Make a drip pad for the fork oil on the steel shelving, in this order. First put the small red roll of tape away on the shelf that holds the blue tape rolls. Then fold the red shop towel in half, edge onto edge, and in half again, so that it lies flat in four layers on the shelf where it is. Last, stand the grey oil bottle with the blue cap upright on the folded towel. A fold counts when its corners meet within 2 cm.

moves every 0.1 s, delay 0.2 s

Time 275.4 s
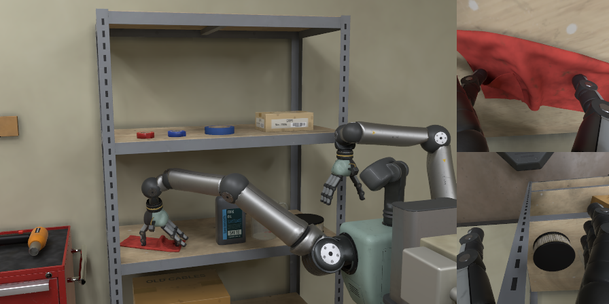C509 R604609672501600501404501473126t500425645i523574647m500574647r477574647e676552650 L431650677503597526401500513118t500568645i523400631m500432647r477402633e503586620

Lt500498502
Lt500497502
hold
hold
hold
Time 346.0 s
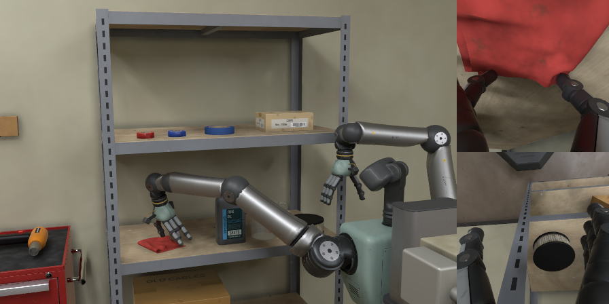C509 R604608672501600501404501473126t500425645i523574647m500574647r477574647e676553650 L438650694515597519428497569076t500540645i523399631m500446646r477399631e504591632

L500503500499500498500
L500504499498500498500t500499499
L501504499497500498500t500499499
hold
hold
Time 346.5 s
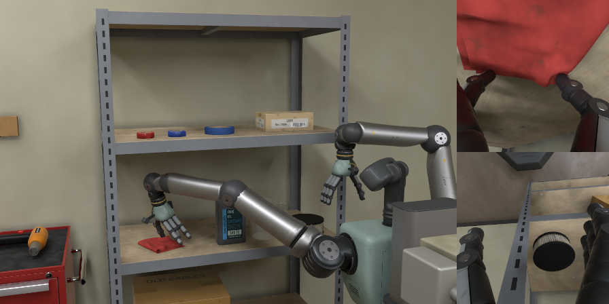C509 R604608671501600501404501473126t500425645i523574647m500574647r477574647e676552650 L438650694518597517428501570077t500539645i523399631m500444646r477399630e503595634

hold
Lt500499501
L502504498500500499500t500499502
Lt500499503
hold
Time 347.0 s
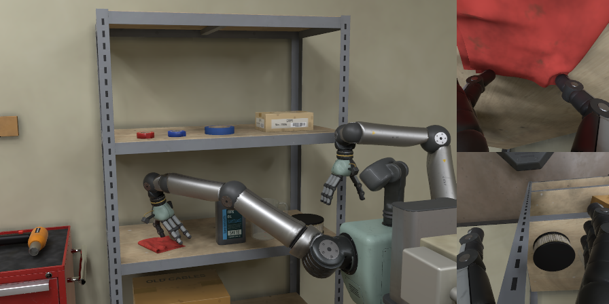C509 R604608672501600501404501473126t500425645i523574647m500574647r477574647e676552650 L438650694518597517428501570077t500538644i523399631m500444646r477399630e503595634

hold
Lt500500501
Lt500501500m500495501
Lt500502499
Lt500503497m500495500
Lt500503497m500495500
Lt500503497m500495500
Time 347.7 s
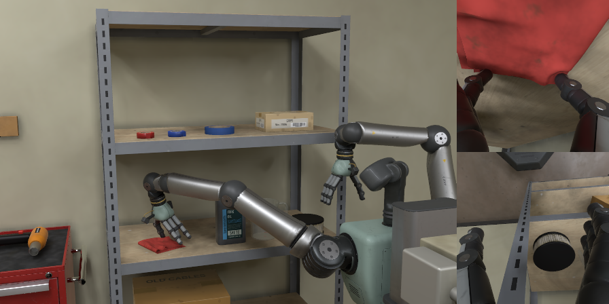C509 R604608672501600501404501473126t500425645i523574647m500574647r477574647e676553650 L438650694518597517428501570081t500538645i523399631m500439647r477399630e503595634

Lt500503499m500495500
Lt500501501m500495499
Lt500499503
hold
Lm500498500
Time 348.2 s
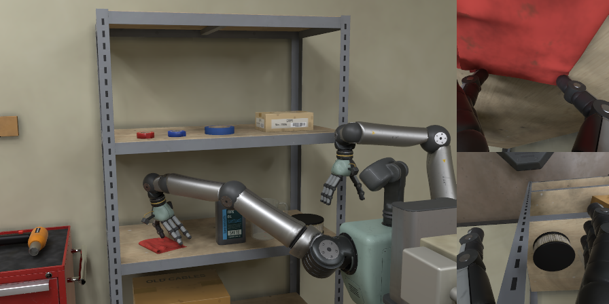C509 R604608672501600501404501473126t500425645i523574647m500574647r477574647e676553650 L438650694518597517428502570088t500540642i523399630m500434647r477398630e503595634

hold
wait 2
L502498498
L502492498
L502486499
L502484499
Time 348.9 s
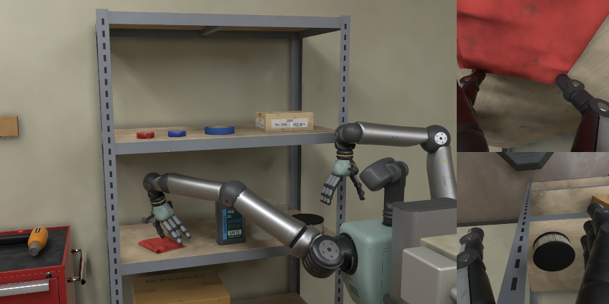C509 R604609672501600501404501473126t500425645i523574647m500574647r477574647e676553650 L438649694519597516428502570090t500539645i523399630m500431647r477398630e503595635

L502489499
hold
hold
hold
hold
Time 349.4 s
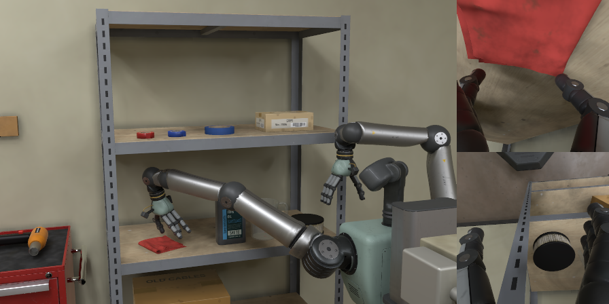C509 R604608672501600501404501473126t500425645i523574647m500574647r477574647e677552650 L438645694519597516428503570090t500539645i523399630m500431647r477398630e503596636

hold
Lt500517500m500507501
hold
L502499499t500515500m500507501
Lt500510499m500506500
Lt500508500m500506500
